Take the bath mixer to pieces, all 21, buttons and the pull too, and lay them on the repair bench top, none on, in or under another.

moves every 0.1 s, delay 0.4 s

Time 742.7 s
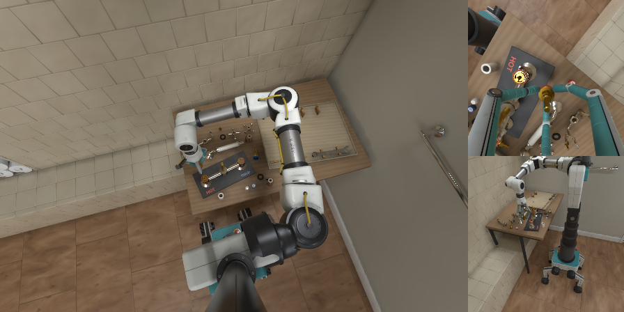C569 R459753337501600499480501598028t500480698i519510699m482511699e542659354

R496528506501528500500
R498519502
R499510499
hold
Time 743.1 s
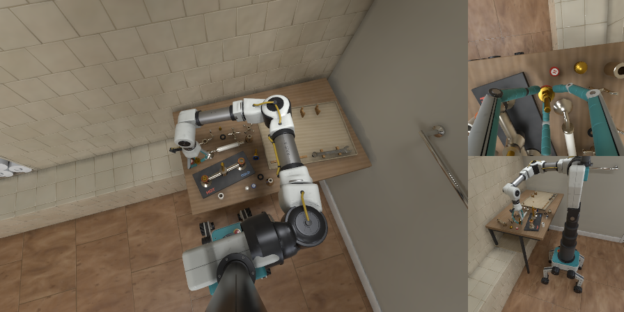C569 R455767346500600499550501587028t500481698i518511699m482511699e539668353

hold
hold
R499499499t500508498i486493495m513493495
Rt500503500i495498499m505498499
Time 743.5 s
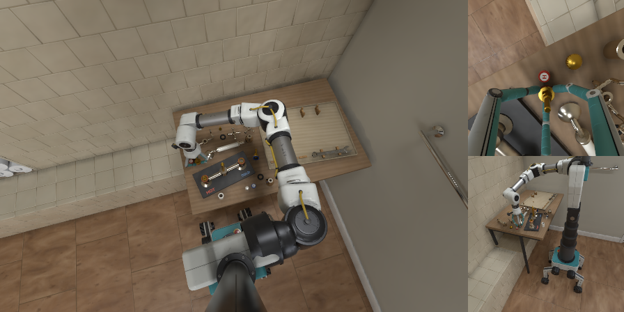C569 R454774347501600500565500576028t500481698i518511699m482511699e537671352

Rt500499500i501500500m499500500
Rt500499500i501501500m499501500
Rt500498500i502501500m499501500
Rt500498500i502501500m499501500
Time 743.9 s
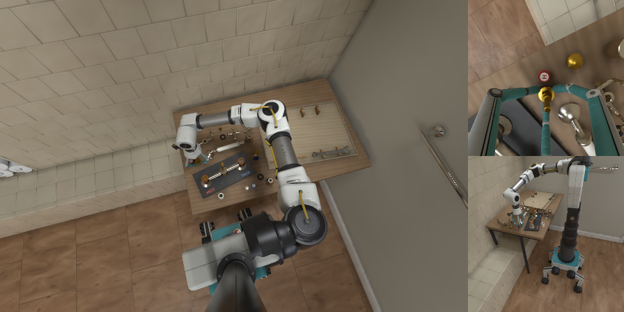C569 R454774347500600500564500576029t500480699i518511699m482511699e537671352

Rt500496500i503502500m497502500
Rt500498500
Rt500497500i502501500m497501500
hold
Rt500498501
hold
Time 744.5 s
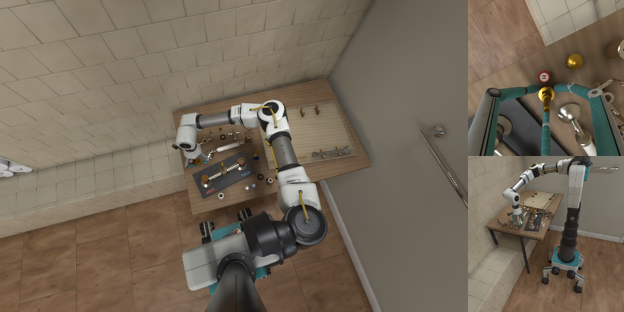C569 R454774347500600500564500576038t500476699i522514700m478513699e537671352

R500498499t500499500
R500492499t500499500
R500483499
R499468499
R499455498t500503500i497498500m502499500
R500446496t500509500i493495500m507496500
R503446491500501500500t500512500i489493500m510494500
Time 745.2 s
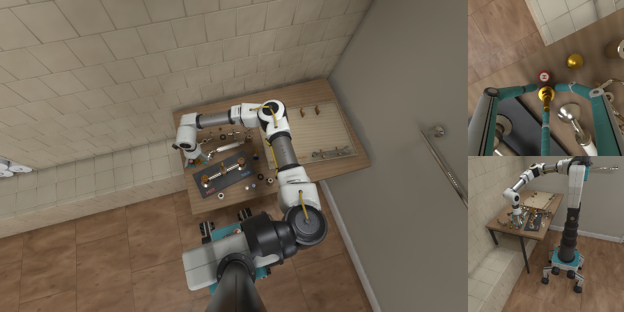C569 R454773347500600500564500577042t500472699i524514700m476514699e538670352

R509451478t500511500i491494500m510494500
R516459464500502500500t500507498i491495497m508495497
R521469451500502499500t500502500i498499500m501499500
R524478446500503499500t500504499i495497499m505498499
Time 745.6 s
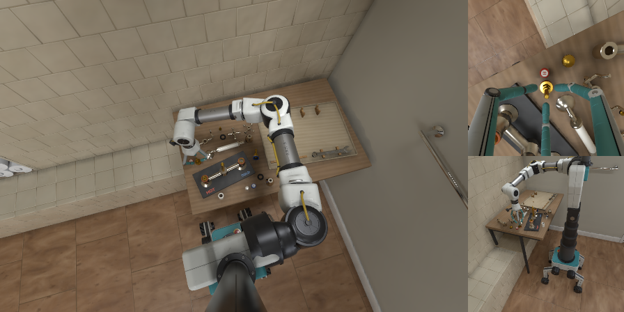C569 R454759347500600500564500576031t500478700i519511700m481511700e540662354

R522486449t500512496i486492494m514492495e511489501
R520491455499502499500t500501500i499500500m501500500
R515495466499502500500t500495502i506504502m495503502
R509497477
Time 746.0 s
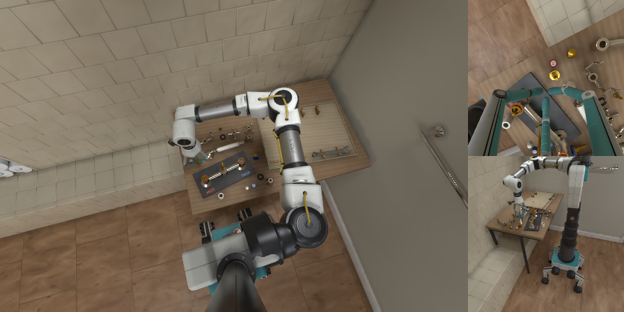C569 R460746335500600501566500575013t500487699i510506699m488506698e545655354

R505498487
hold
R500499497
hold
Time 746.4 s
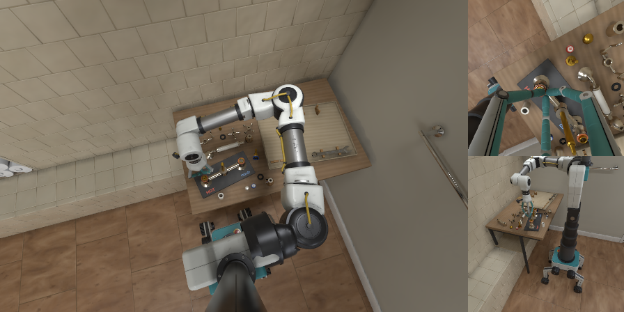C569 R466743322500600500568500574007t500490699i508505698m492505698e546653355

hold
hold
hold
R499501499
R499503498
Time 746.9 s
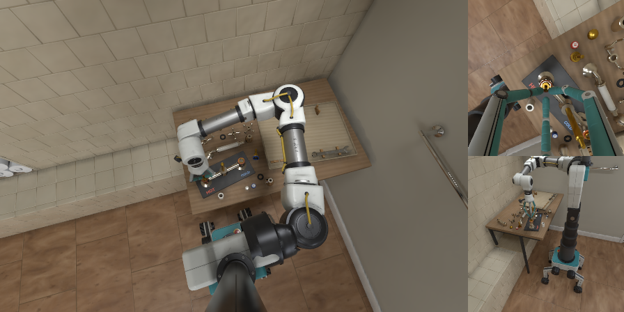C569 R467743319500600500568500573012t500487699i511506699m489506699e547653354

R499505498
R499505498
R499505499
R500505499
R500506499
R500506499
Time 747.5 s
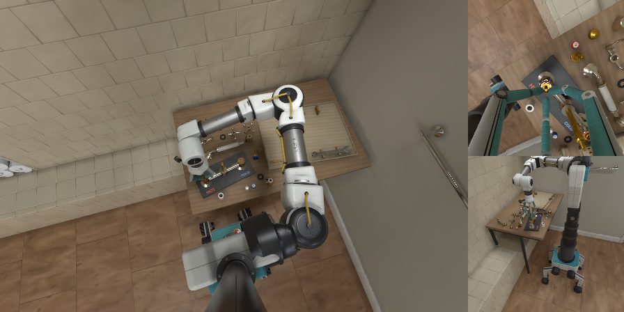C569 R467744319500600500568500573012t500487699i511506699m489506699e546654355

R499506499
R499506499
R499506498
R500506498
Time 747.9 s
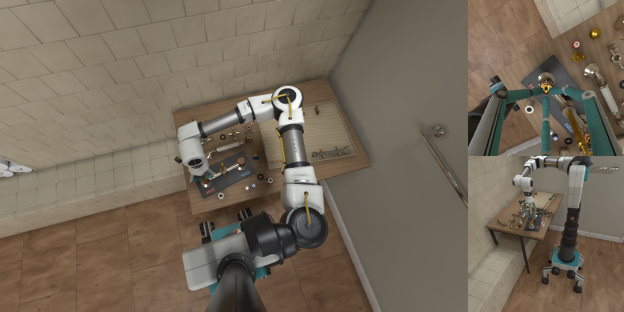C569 R467746319500600500568500573012t500487699i511506699m489506699e546655354

R500506499
R499506499
R499506499
R499506499
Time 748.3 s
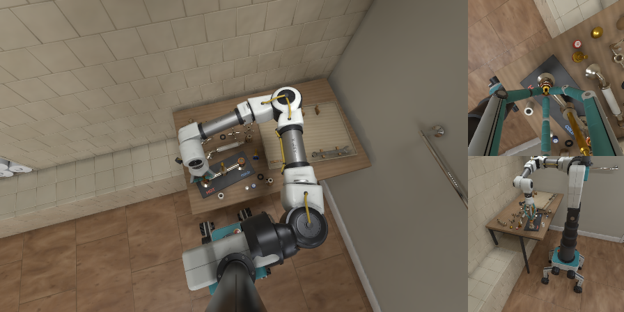C569 R467749319500600500568500573012t500487699i511506699m489506699e546656354

R500505499
R500504499
R500499499m500500501
Ri501500501
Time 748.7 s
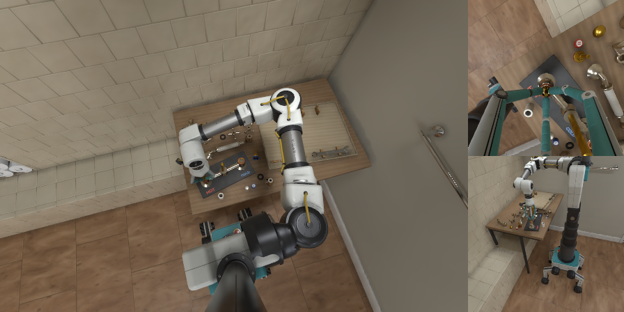C569 R467751319500600500568500573012t500487699i511506699m489506699e546658354

R499499499
Ri500500501m499501501
hold
hold
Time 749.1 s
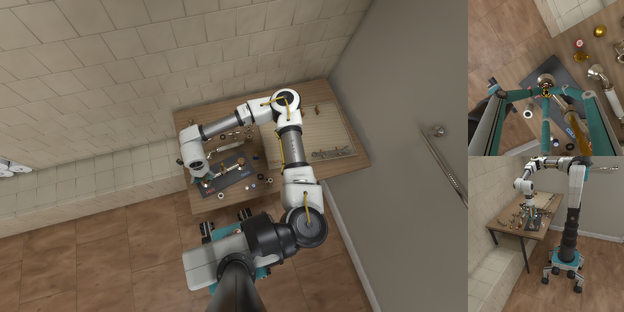C569 R467751319500600500568500573012t500487699i511506699m490506699e546658355

R500498499
R500497499t500502500i498498500m502499500
Rt500505500i495497500m505497500
hold
Rt500505500i495497500m505497500
Rt500503499i495497498m504498498
Rt500506497i490494495m509495495
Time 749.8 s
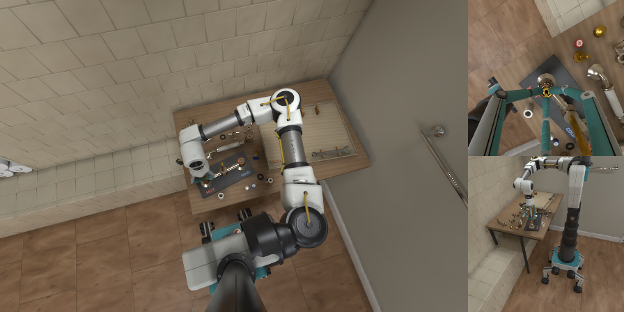C569 R467751319500600500568500573010t500489699i510506700m490506700e546658354

R499498499t500508496i488493494m511493494
R499495499i490494495
R499490499m510494496
R499483500
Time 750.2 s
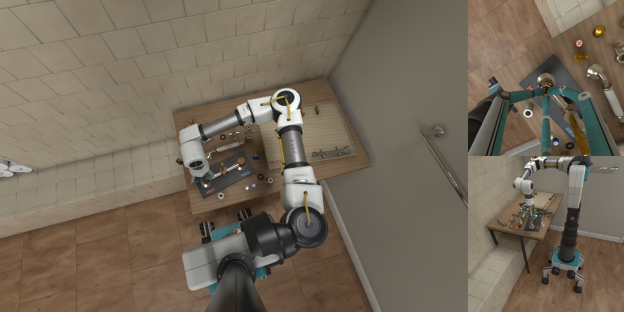C569 R467751319500600500568500573005t500491700i507504700m492505700e546658354

R497479501
R488484508500500499500
R478495516
R467511525
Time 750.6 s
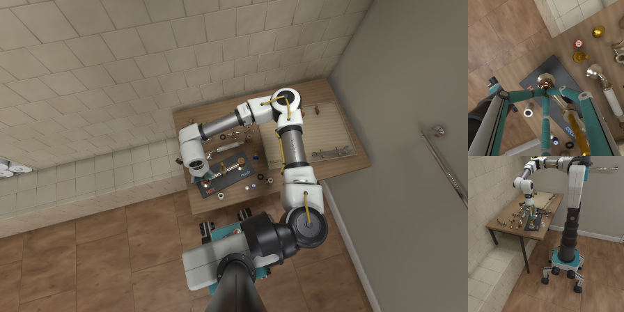C569 R467749319500600500568500573003t500492699i507504699m493504699e546656354

R461523530
R459534531
R461539530
R467542525
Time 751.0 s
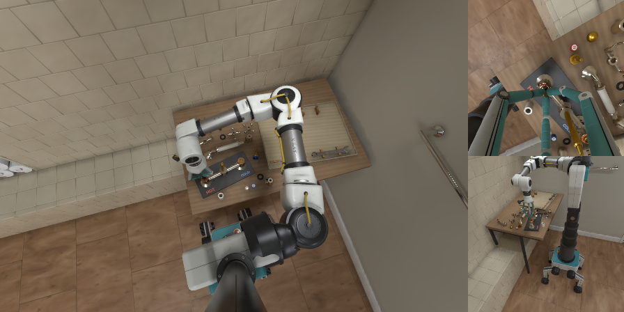C569 R463745323500600500568500573003t500492699i507504699m493504699e542655354

R473542520
R483537513
R490531507
R496521502
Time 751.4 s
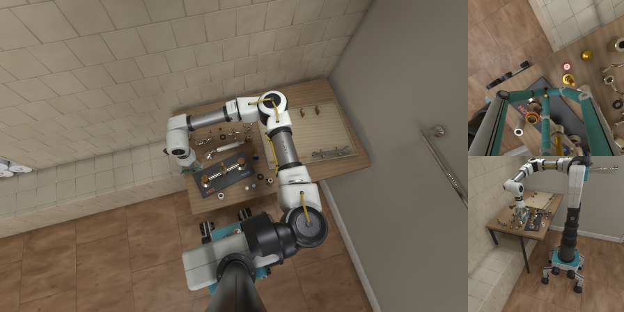C569 R450756333501600499568500573003t500492699i507504699m493504699e532663353

R499515500
hold
hold
R499500499
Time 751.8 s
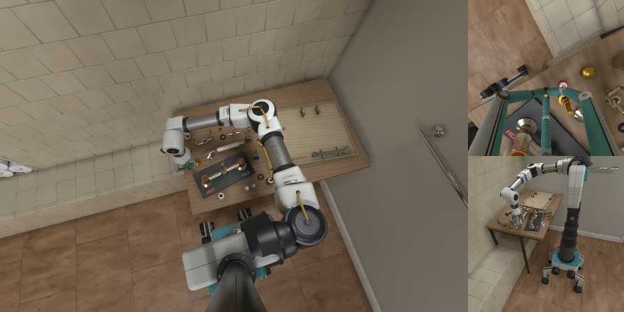C569 R444768338501600499568500573003t500492699i507504699m493504699e528670351

hold
hold
hold
Rt500503499i495497498m505497498
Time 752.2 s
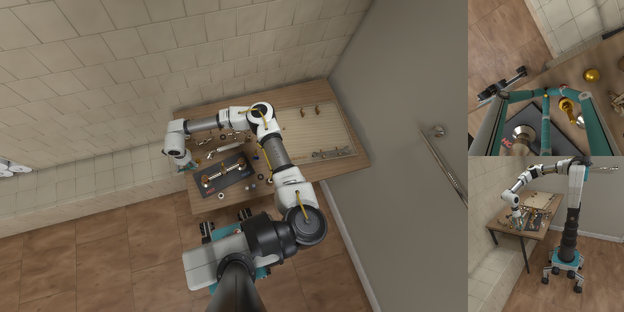C569 R444771338500600500568500573003t500492699i507504699m493504699e528671351

Rt500499500i500500501m500500501
Ri501500500m499500500
Rt500499500i501501500m499501500
Rt500498500i502501499m498501499
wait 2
Ri502501500
Rt500499500
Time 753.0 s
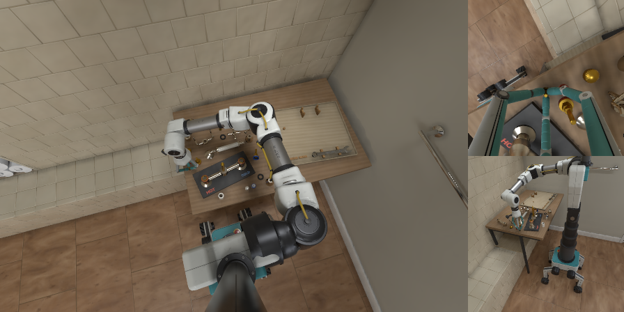C569 R444771338500600500568500573008t500490699i509505699m491505699e527671351

Rm499500500
R500495499
R500489499
R501476498t500493500i505503500m494504500
R503462496t500488500i510506500m490506500
R510452490t500486500i512507500m488507500
R520450482e521468507
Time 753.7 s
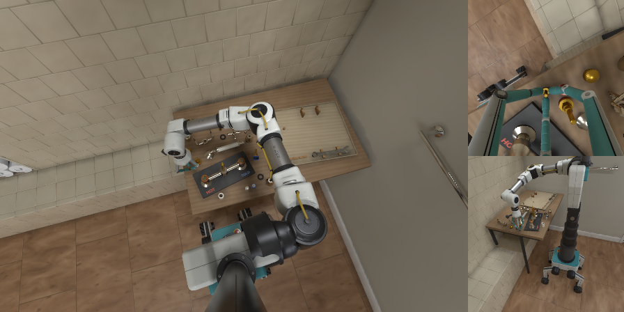C569 R444770338500600500568500573012t500488699i511506699m489506699e528671351

R532457472
R541468466
R544479463
R541488465
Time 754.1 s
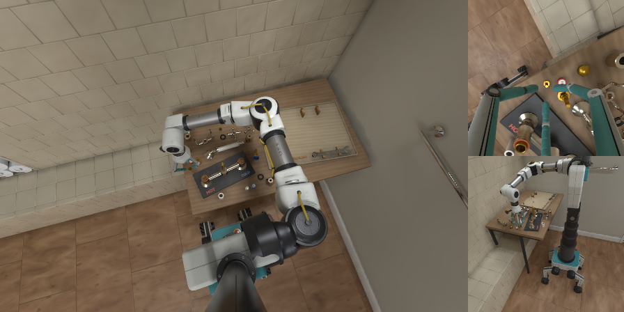C569 R447757336500600500568500573041t500473699i523513699m477513699e532663352

R533494472
R523498480
R513500487
R506500493
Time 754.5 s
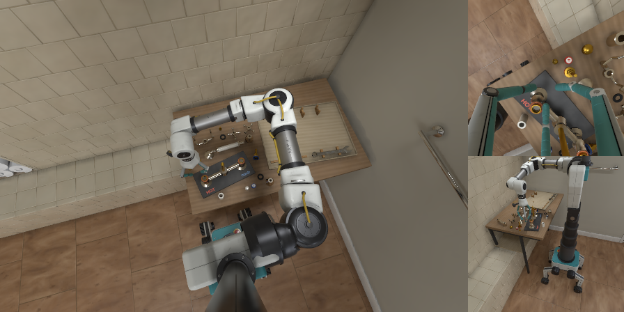C569 R461748325500600500568500573043t500472699i524514699m476514699e542657354

hold
hold
hold
Rt500499501i501501501
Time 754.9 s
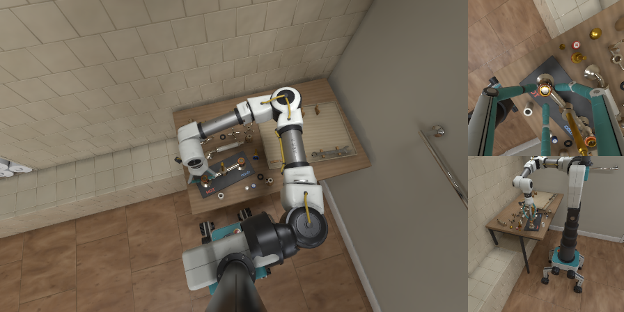C569 R467748320500600500568500573043t500472699i524514699m476514699e546656355

Rt500490503i509505503m491505503
Rt500468505i528516505m472516505
Rt500453502i545526502m454527502
Rt500453498i547527497m453527497
Rt500465495i531518495m469518495
hold
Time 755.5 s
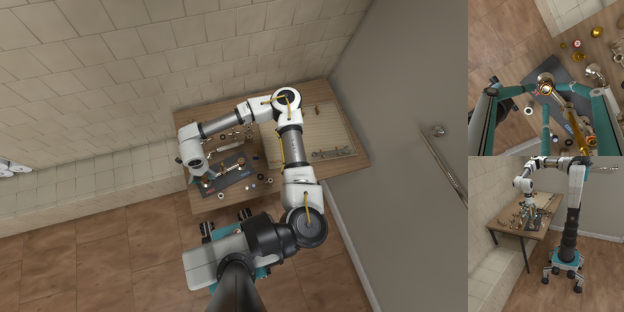C569 R467748320500600500568500573057t500464702i530517702m470517701e546656354

Rm497502499
hold
Rt500503500i498499500m502499500
Rt500509500i493496500m507496500
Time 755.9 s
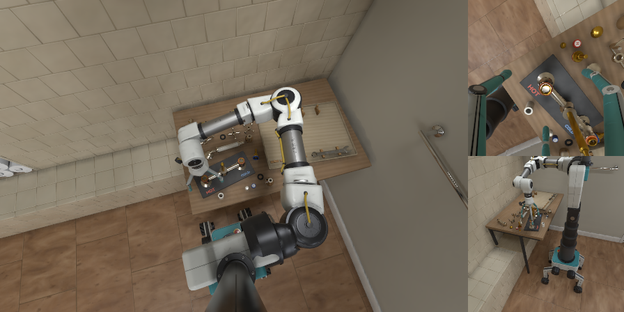C569 R467748320500600500568500573175t500407700i582547700m418547700e546656354

Rt500512500i490494499m510494499
Rt500512500i491495499m509495499
Rt500512500i491495500m509495500
Rt500512500i489494500m511494500
Rt500512500i489494500m511494500
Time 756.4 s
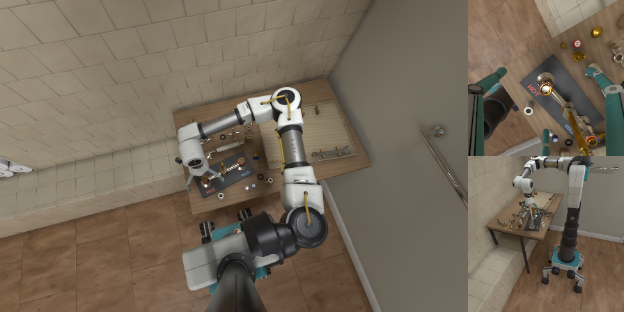C569 R467748320500600500568500573167t500411700i578545700m422545700e546656354

Rt500512500i490494500m510494500
Rt500512500i490494500m511494500
Rt500512500i489494500m511494500
Rt500512500i490494500m511494500
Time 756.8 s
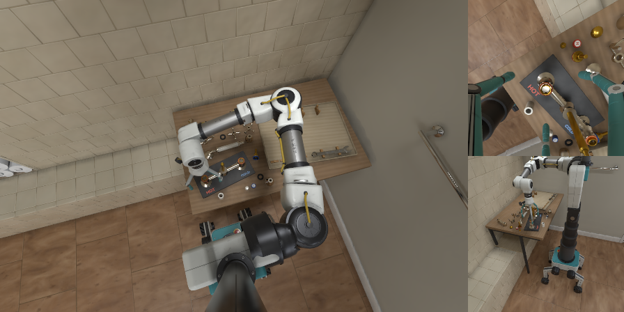C569 R467748320500600500568500573140t500425699i567539700m434538700e546656354

Rt500512500i490494500m511494500
Rt500512500i490494500m511494500
Rt500512490i490494498m510494495
Rt500512479i490494488m510494484
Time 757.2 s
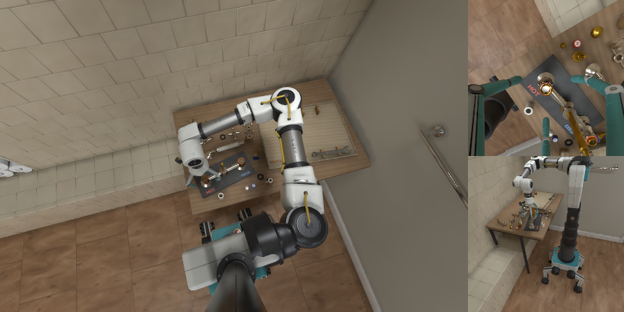C569 R467748320500600500568500573103t500443700i551530699m450529699e546656354

Rt500512471i490494479m510494474
Rt500507482i490494472m509494475
Rt500504490i497498487m503498487
Rt500502497i498499490m502499494
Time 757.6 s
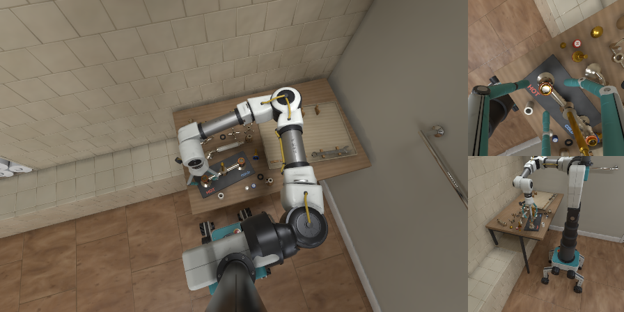C569 R467748320500600500568500573070t500461693i538522698m464521696e546656354

Ri499500501m501500500
Rt500507496i491495494m508495495
Rt500501500i500500499m501499499
Rt500498501i501500498m498501500
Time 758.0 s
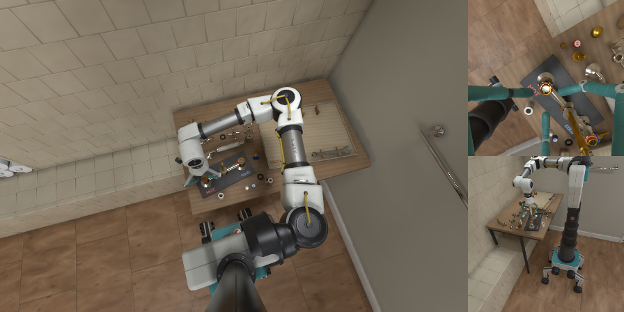C569 R467748320500600500568500573047t500471669i527515672m474515669e546656354

hold
hold
hold
hold
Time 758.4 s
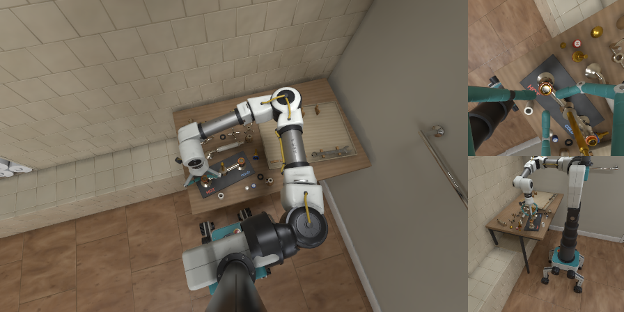C569 R467748320500600500568500573038t500474666i523513668m479512666e546656354

hold
R500505498
R500511498501500501500
R500521498
R499527498
R499527498500500500500
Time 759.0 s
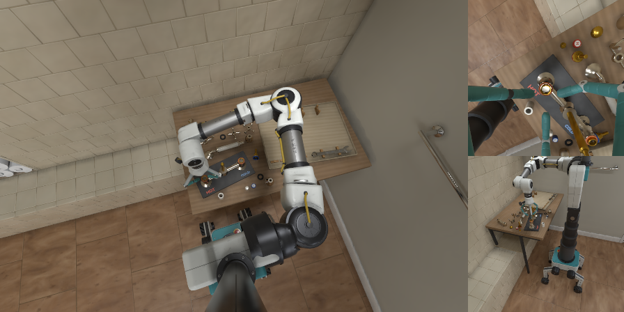C569 R467748320500600500568500573044t500472667i525514668m475514667e546656355

R499522499
R499515499
R500510499
R499506499
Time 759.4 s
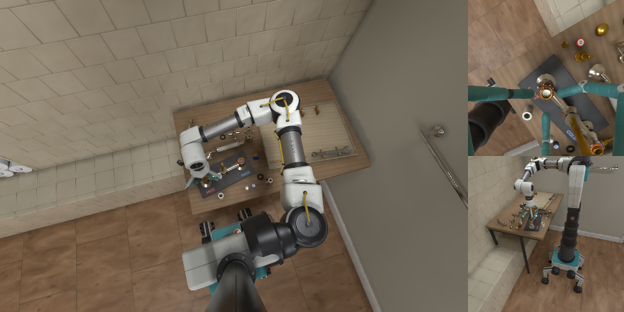C569 R467756319500600500568500573044t500472667i525514668m475514667e545661354

hold
hold
Rt500503500i497499500m502499500
Rt500508500i492496500m507496500
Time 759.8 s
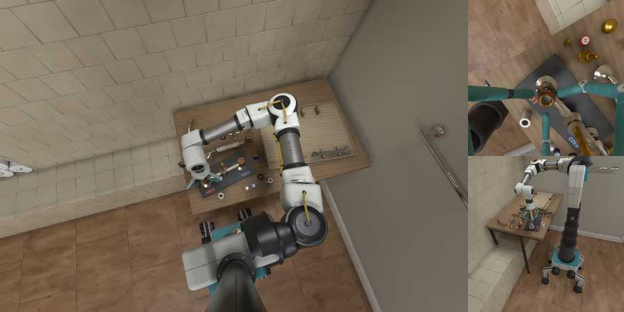C569 R467761319500600500568500573044t500472667i525514668m475514667e545664354

Rt500512500i489494500m510494500
Rt500511500i491495500m510494500
Rt500502499i497498498m502499499
Rt500502497i495497496m505497496
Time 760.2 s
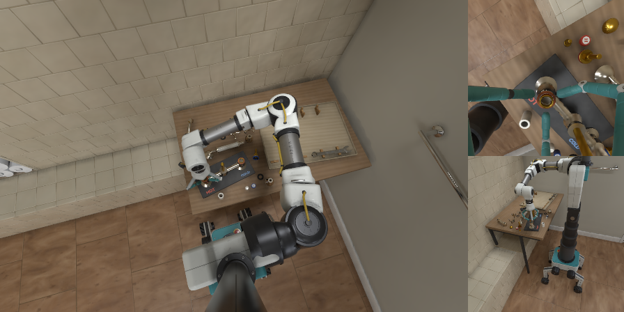C569 R467761319500600500568500573037t500475667i521512668m478513667e545664354

R500500499
R500497498t500501499i496498498m504498498
R500495498m503499499
R499494498i496499498
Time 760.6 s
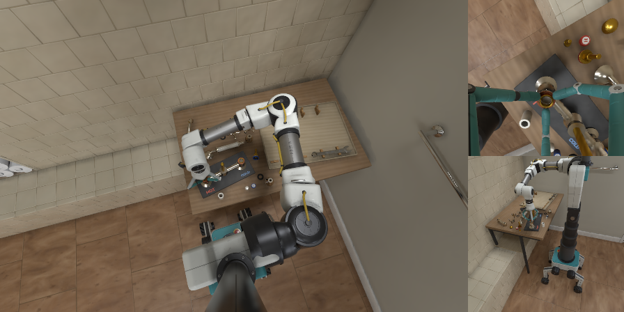C569 R467761319500600500568500573026t500482667i517510668m482510668e545664354

R499494498
Ri495498497m503498498
hold
Ri494497497m504498498
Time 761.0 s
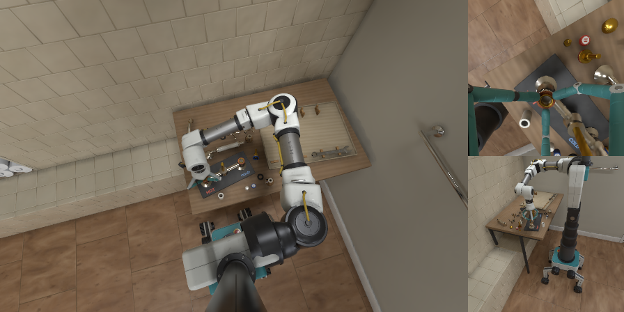C569 R467761319500600500568500573026t500482666i518510668m482510667e545664354

hold
hold
R500494499
R500488499
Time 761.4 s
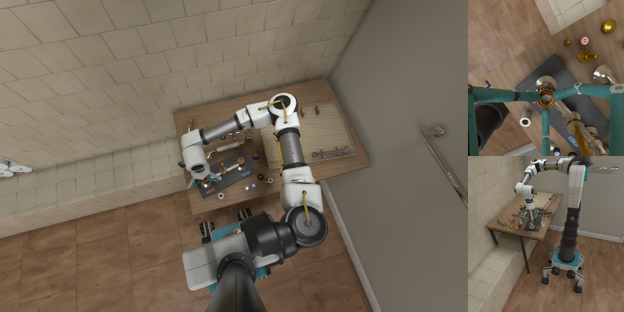C569 R467760319500600500568500573026t500482666i518510668m482510667e545663354

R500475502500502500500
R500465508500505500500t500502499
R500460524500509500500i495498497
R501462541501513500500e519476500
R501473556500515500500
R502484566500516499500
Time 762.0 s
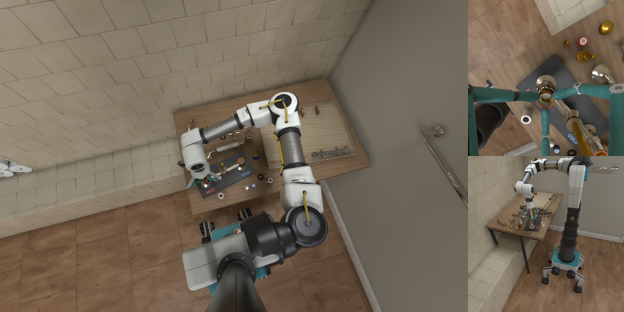C569 R467755320500600500569500572026t500481666i517509668m482510667e546660354

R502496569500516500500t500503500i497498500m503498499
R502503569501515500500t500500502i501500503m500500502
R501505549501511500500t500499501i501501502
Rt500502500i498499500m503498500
